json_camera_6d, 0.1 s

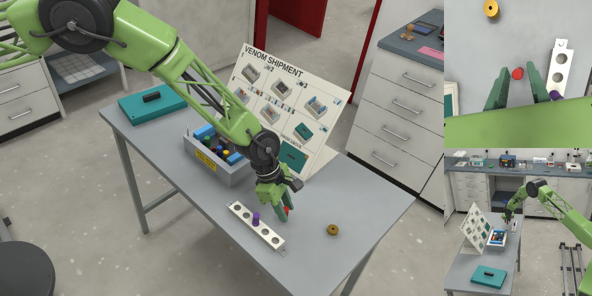R 179 182 953, 39 80 46, -48 60 -64, 34. Base. Camera 818, -1 -73 -68
{"arm": {"position": [0.179, 0.182, 0.953], "rotation": [0.784, -0.034, -0.619, -0.478, 0.602, -0.639], "gripper": 0.034}, "base": [0.000, 0.000, 0.000]}

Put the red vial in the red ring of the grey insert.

{"arm": {"position": [0.179, 0.182, 0.953], "rotation": [0.784, -0.034, -0.619, -0.478, 0.602, -0.639], "gripper": 0.000}, "base": [0.000, 0.000, 0.000]}
